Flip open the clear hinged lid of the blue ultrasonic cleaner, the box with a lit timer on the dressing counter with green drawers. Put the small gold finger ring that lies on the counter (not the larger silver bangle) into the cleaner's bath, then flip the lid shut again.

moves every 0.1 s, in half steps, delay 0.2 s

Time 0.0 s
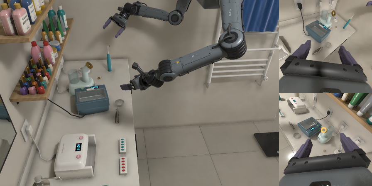C536 R450673647439550439421459545094e562657671 L485690525442552562569492572094e592615481

hold
B500501503
B499505511
B499509523
B498514535
B498518544
B497522553
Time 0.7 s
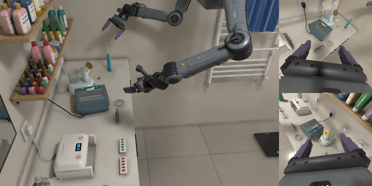C536 R449673633443550435418459540094e559657665 L492690514438552558564492576094e602615477

B496525561
B495527568
B495529573
B495530575
B495531576
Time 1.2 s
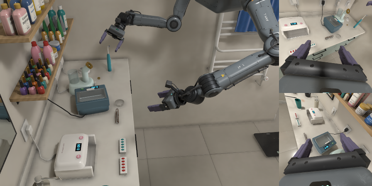C536 R454673582460551423411459519094e554657639 L525690476426553541544492589094e641615467

B495530576
B495530575
B495528570
B495526564
B496523558
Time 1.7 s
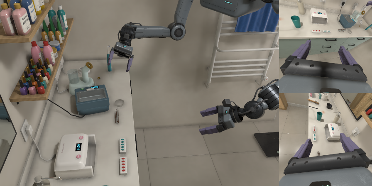C536 R477673524484550415409459493094e556657607 L574690443417553519517492598094e688615467

B497520550
B498516539
B499512529
B499507518
B499502508
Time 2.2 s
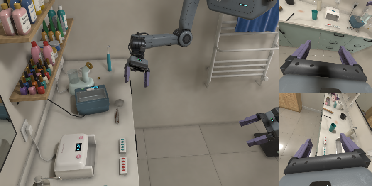C536 R498673493499551414412459477094e562657589 L609690430415552504500492600094e716615474

hold
hold
hold
hold
hold
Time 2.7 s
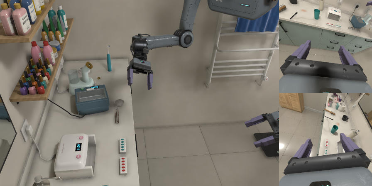C536 R500673491500551414412459476094e562657588 L611690430415552503498492600094e718615475

R500502500 L500502500
R500510500e500510500 L500510500e500510500
R500522500e500522500 L500522500e500522500
R500532500e500534500 L500532500e500534500
R500540500e500540500 L500540500e500540500
R500550500e502542501 L500550500e497546500
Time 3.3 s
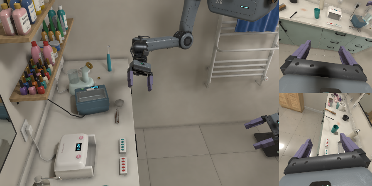C536 R500678491500551414412459476094e562662588 L611695430415552503498492600094e718619475

R500552500e503542502 L500552500e497546500
R500544500e502542501 L500544500e499542502
R500540500e500542500 L500540500e500540500
R500540500e500542500 L500540500e500540500
R500542500e500542500 L500542500e500542500
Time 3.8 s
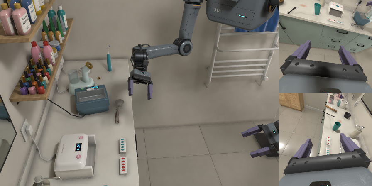C536 R500691491500550414412459476094e562673588 L611708430415552503498492600094e717632475

R500542500e500542500 L500542500e500542500
R500542500e500542500 L499542502e500542500
R500542500e500542500 L499540502e500542500
R500542500e500542500 L500540500e500542500
R500540500e500542500 L500540500e500542500
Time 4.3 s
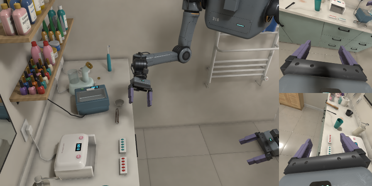C536 R500702491500550414412459476094e562685588 L611719430415552503498492600094e717643475

R500538500e500540500 L500540500e500540500
R500540500e500540500 L500540500e500540500
R500540500e500540500 L500540500e500540500
R500540500e500540500 L500540500e500540500
R500540500e500540500 L500540500e500540500
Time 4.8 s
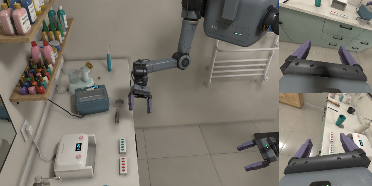C536 R500714491500551414412459476094e562696588 L611731430415552503498492600094e717655475

R500536500e500540500 L500536500e503538500
R500526500e497540498 L500528500e506532499
R500516500e498526496 L501516498e504520498
hold
hold
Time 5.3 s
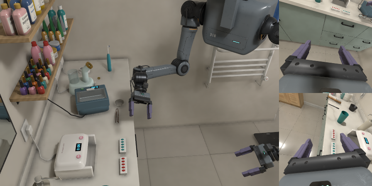C536 R500722491500551414412459476094e562706588 L611739430415552503498492600094e718664475

hold
hold
hold
R490500507499510502490
R479500514497520500481
R469502524494534501500
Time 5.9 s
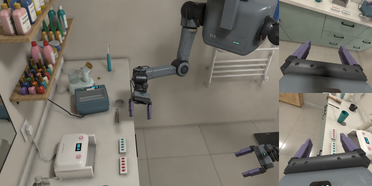C536 R499722491499550414412459477094e564707588 L611739430415552503498492600094e718664475

R456502532492546501471
R451502538494550498500e563512533
R449502541494552495470e545512547
R445500546494554495500e538508539
R447502550495554494489e528504529
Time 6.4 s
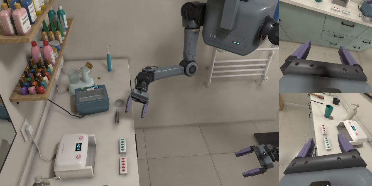C536 R489722499468546418410459513064e578710595 L611739430415553503498492600094e718664475

R445502553493554490500e516502519
R441504561494552488491e502502514
R438504568495552484500e496500499
R436506574494550481500e492498484
R432506579494548481500e484496475 L500500500
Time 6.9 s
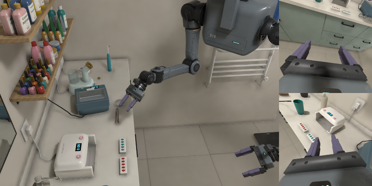C536 R473723514436547439423470557037e581710599 L611739430415552503498492600094e718664475

R428506586494546478500e472496474
R426504592494540478500e461496478
R426504594494536481503e454496485
R429504594496532482500e450496490
R431504591495526484500e448494493
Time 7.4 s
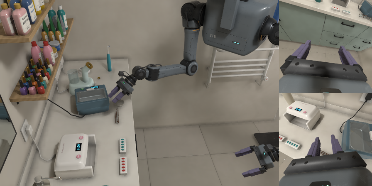C536 R454724537427558465449487585037e573709594 L611739430415552502498492600094e718664475

R430502592494522485500e453488477
R432504594495518486496e450484470
R435502589498514489500e447482470
R440502585499512492500e445480476
R453502565498510493506e454484491
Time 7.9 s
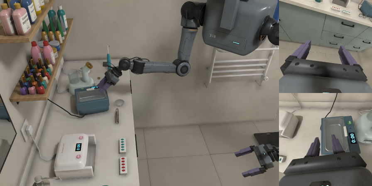C536 R435726563430568478467497594040e559706587 L611739430415552502498492600094e718664475

R469500544498506496500e468490503
R485500524e484496505
Re493500502
hold
hold
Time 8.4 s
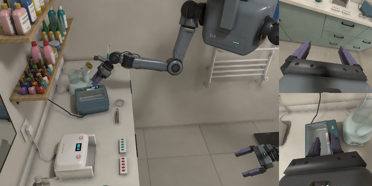C536 R425726576432571481473500596036e552703586 L611739430415552503498492600094e718664475

hold
hold
R509502504500502500500
R516506509
R504516508501502498500
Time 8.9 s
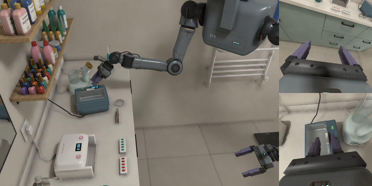C536 R426726576432570481473500596036e553703586 L611739430415552503498492600094e718664475

R484524501501502498503
R468528493500502500500
R463532492500500500496
R470530493500500500500
R481524496
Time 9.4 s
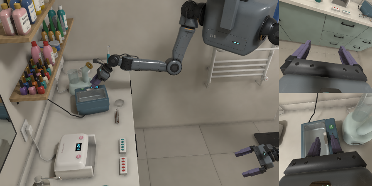C536 R422733576432571482475500597039e549702586 L611739430415552503498492600094e718664475

R488518496
R494512498
hold
hold
R500500500500500500476
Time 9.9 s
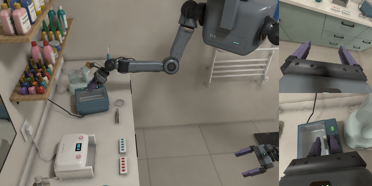C536 R418737575432571483475500597032e546701586 L611739430415552503498492600094e718664475

hold
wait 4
R499500502500500500490
hold
hold
hold
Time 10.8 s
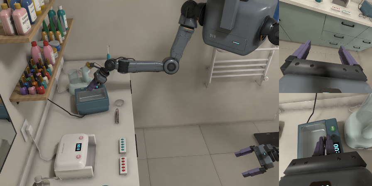C536 R418737575432571482475500597012e546701585 L611739430415552503498492600094e718664475

hold
hold
R499494502506500502500
R500488500514500505500
R500478497522500507500
R499472494528500509500e493510535
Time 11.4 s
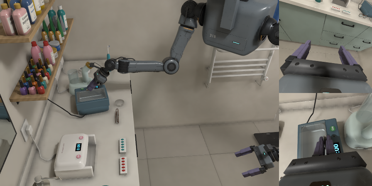C536 R418736575431571485475496597011e546701587 L611739430415552503498492600094e718664475

R500468493533500510500
R501468488533500510500
R501470486533498510500
R502472484533498510500
R502472481532498511500
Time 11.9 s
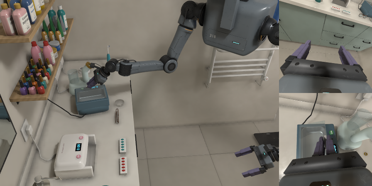C536 R419728573426567506477466591011e542702595 L611739430415552503498492600094e718664475

R503474480532498511500
R504476478533498510500
R504478478530498510500e478484489
R503484480522498507500
R501490486514498505500
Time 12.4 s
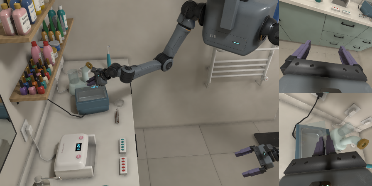C536 R420721568421555526481437575011e535698593 L611739430415552502498492600094e718664475

R500494493506498502500
hold
hold
hold
R500498497500500500525
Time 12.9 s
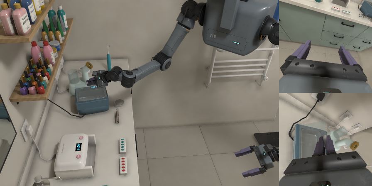C536 R421719566419550531482429568011e534697591 L611739430415552503498492600094e718664475

hold
R498500499
R498500499
hold
hold
